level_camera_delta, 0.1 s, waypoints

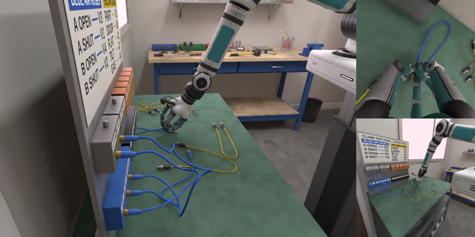R -46 465 856, -55 83 7, 37 17 91, 5, tips 0 -9 144, 9 -3 144, 4 6 143, -5 13 146, -11 -9 145. Base. Camera 520, 0 45 90, 100 -1 0

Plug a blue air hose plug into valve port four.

R545500515485543506495t500504498i494502496m497495497r503488494l509508495 B500500500
